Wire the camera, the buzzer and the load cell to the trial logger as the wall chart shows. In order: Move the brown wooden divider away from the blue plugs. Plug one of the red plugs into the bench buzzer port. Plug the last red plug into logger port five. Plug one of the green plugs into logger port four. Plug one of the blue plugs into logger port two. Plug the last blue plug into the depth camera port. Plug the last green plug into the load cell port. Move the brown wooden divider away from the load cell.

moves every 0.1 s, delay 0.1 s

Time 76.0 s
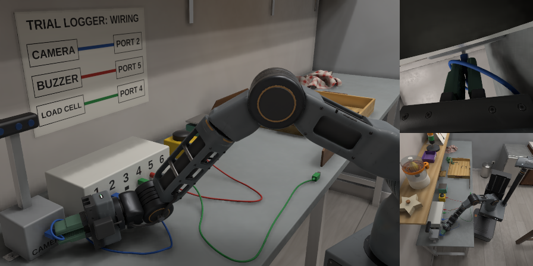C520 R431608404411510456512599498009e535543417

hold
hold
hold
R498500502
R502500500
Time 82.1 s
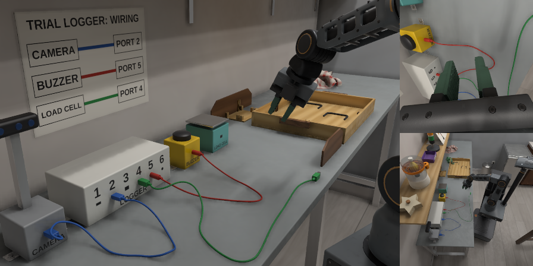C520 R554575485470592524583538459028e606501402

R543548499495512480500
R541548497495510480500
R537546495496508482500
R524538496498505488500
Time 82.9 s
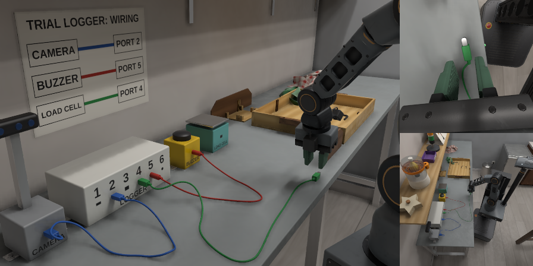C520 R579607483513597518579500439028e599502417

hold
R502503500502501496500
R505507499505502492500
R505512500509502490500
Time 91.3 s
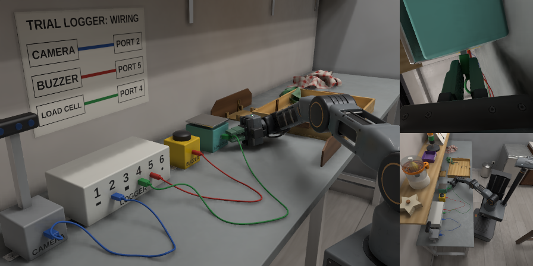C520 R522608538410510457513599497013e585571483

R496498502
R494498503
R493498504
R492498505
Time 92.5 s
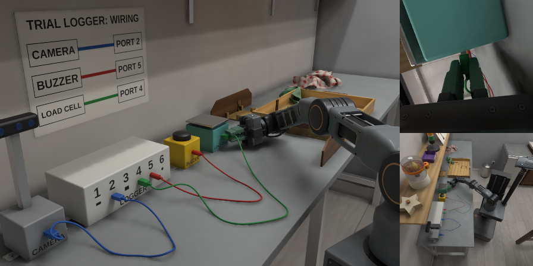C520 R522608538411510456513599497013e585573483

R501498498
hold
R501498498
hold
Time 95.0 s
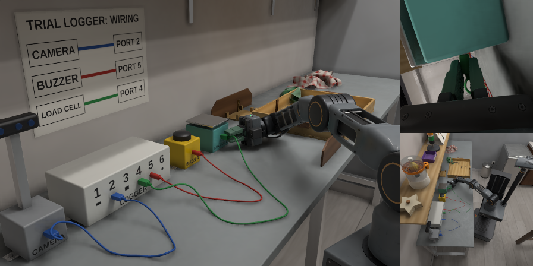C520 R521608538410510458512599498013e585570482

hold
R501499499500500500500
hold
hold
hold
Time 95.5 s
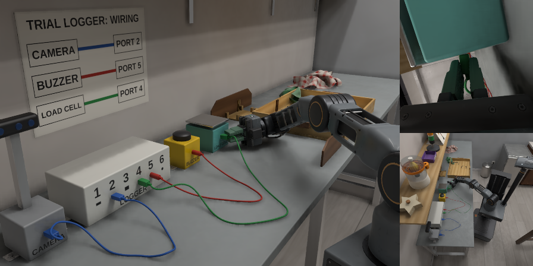C520 R521608538410510458511599498013e585570482

R500500500500500500500
hold
hold
hold
R501499500500500500515
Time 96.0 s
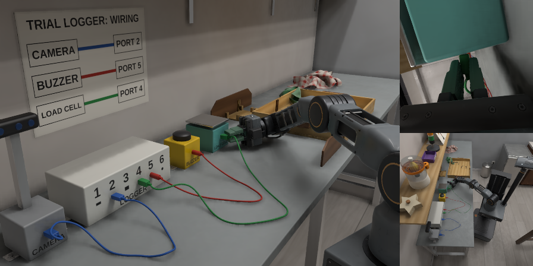C520 R521608538410509458511599498013e585571483

hold
hold
hold
R500500500
hold
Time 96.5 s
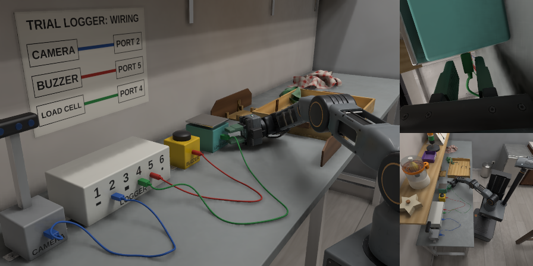C520 R522608538410509458511599498028e585571483

hold
hold
R508499505500499499500
R515497509
R519490510
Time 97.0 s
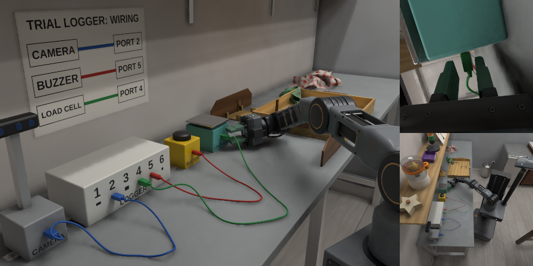C520 R524607540410510458512599498028e586572483

R519481506499500499508
R525474499496502492500
R533473491493504483500
R540479488491507474500
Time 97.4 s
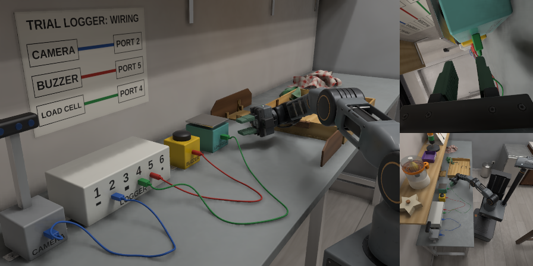C520 R533599541410516459520598494035e590566483

R546491489490509468500
R549497491492510466500
R551497491494511465500
R552497490497512465500
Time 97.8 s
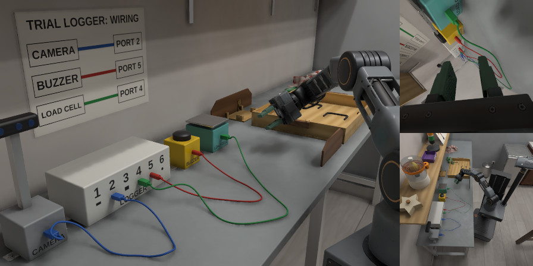C520 R553595537420550467558578477036e598542475

R553497490499512465500
R555496491501513466500
R555495491502513467500
R555494490504514467500
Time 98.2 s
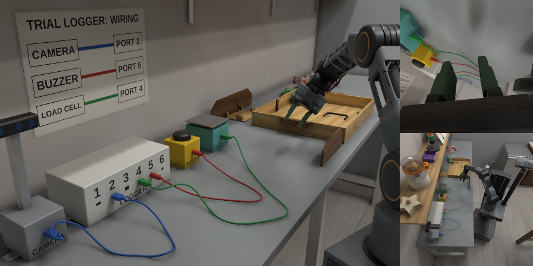C520 R573594533444579478581547465036e602526464

R555493490506514467500
R555493492508513469500
R551496494508511472500
R536507496506507481500
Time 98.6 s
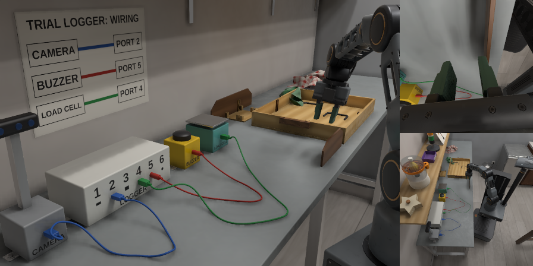C520 R599591529486599495585509448036e604516452

R518516497503504490500
R506515499
R501506500
hold
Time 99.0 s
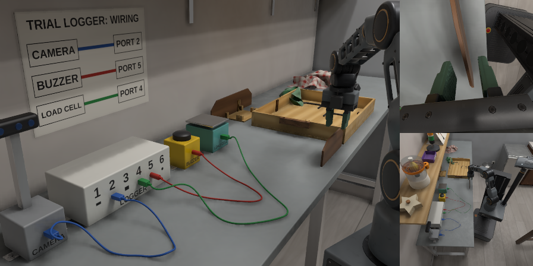C520 R606595528500600499583500444036e604514449

hold
R498509500501500500500
R497517499
R498521499
R499521500
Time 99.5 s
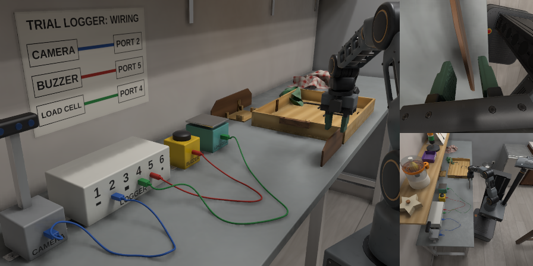C520 R605599528500600500583500444036e604514450

R500520500
R500517499
R500510500
hold
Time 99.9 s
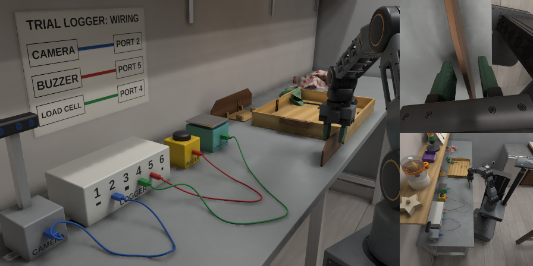C520 R605607528500600500583500444036e604516453

R500500500
R500499500500500500464
hold
R500500500
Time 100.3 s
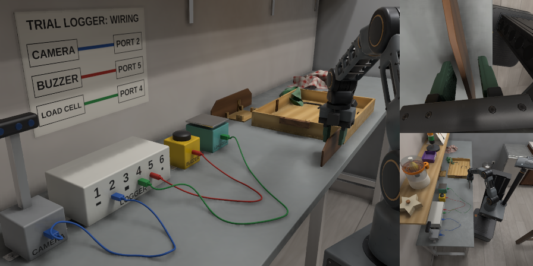C520 R605608528500600500583500444036e604517454

hold
hold
hold
hold
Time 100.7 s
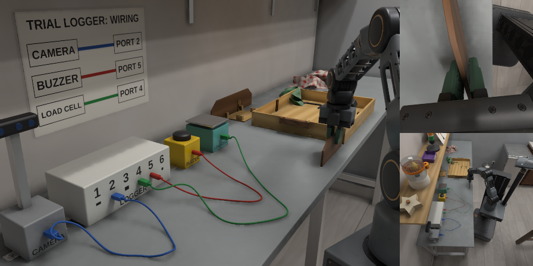C520 R605608528500600500583500444008e604517454

hold
hold
hold
R499486500
R494474500
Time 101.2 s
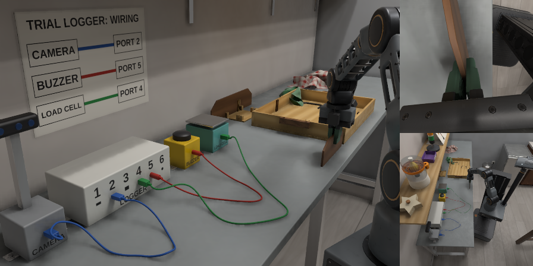C520 R605608527500600500583500444005e604517454

R475476497500498500500
R454487494499497500500
R440496494499496500500
R436499494499496500500
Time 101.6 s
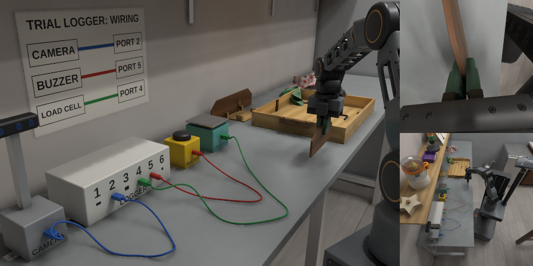C520 R592599526500600499584500446005e600514450

R435502494499496500500
R437502493500496500500
R442503494501497501500
R451505495501497501500
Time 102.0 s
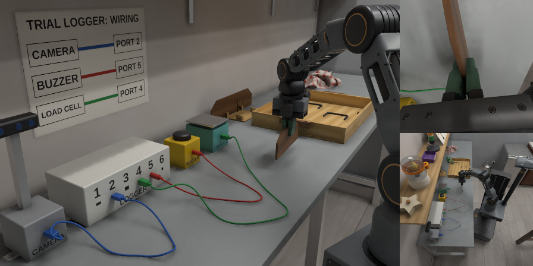C520 R565600523501600499587499451005e590516450

R469513497501498501500
R486519498
R497517500
R499511500
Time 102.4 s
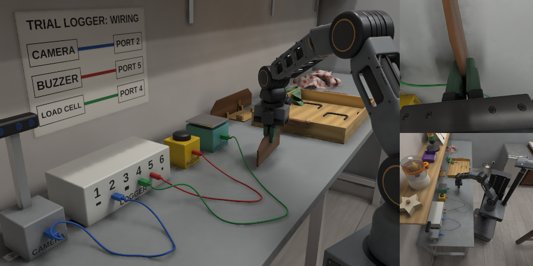C520 R554606522500600500588500453005e584518452

R500505500
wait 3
R500501500
hold
R500501500
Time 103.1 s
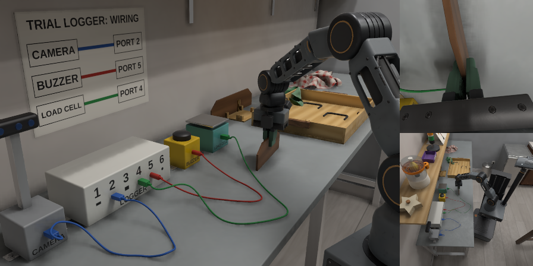C520 R554608522499600500588500453005e583519453

hold
hold
R500501500500500500525
hold
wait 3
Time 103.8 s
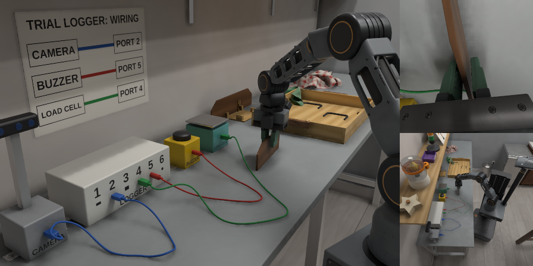C520 R554608522499600500588500453021e583519453

hold
hold
hold
R500486501
R501471500500500500540
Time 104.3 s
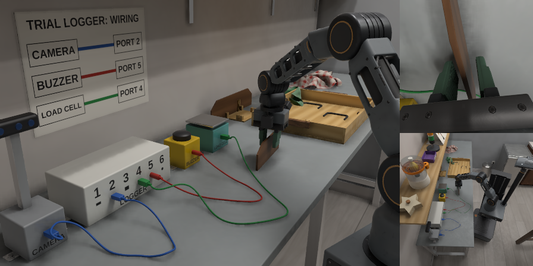C520 R554608522500600500588500453030e583519453

R504461492500500500540
R508457482500500500540
R513457470500500500540
R518460462500500500540
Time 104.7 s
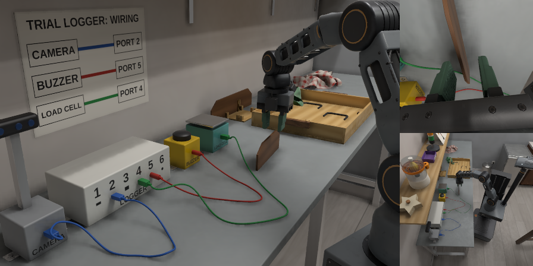C520 R556591517499600500588501453041e587514446

R517468465500500499540
R512478474499500499540
R506490487
hold
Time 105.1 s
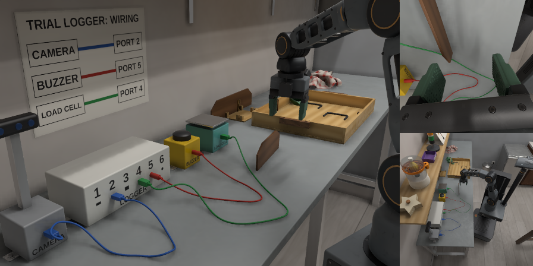C520 R562580505500600501588501453072e593505430

hold
hold
hold
hold
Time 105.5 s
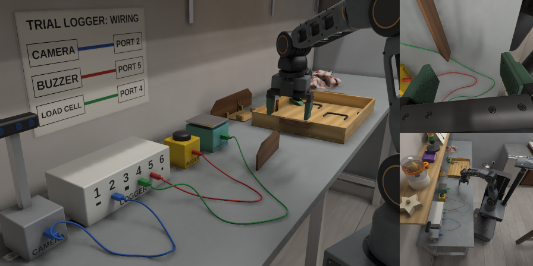C520 R562579504500600500588500453094e594505429

hold
hold
hold
hold
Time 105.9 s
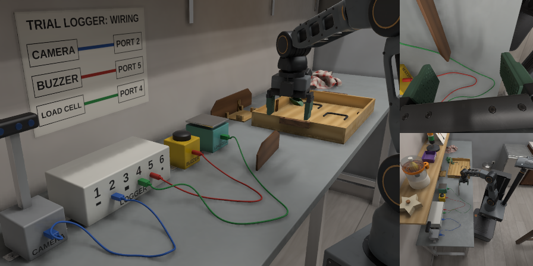C520 R562579504500600500588500453094e594505429

hold
hold
hold
hold
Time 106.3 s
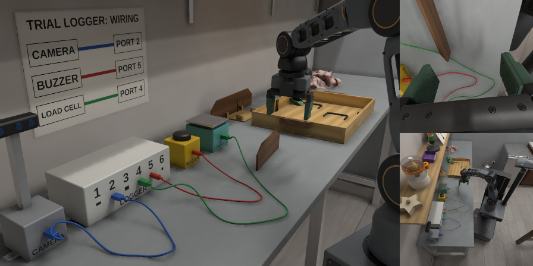C520 R562579504500600500588500453094e594505429

done
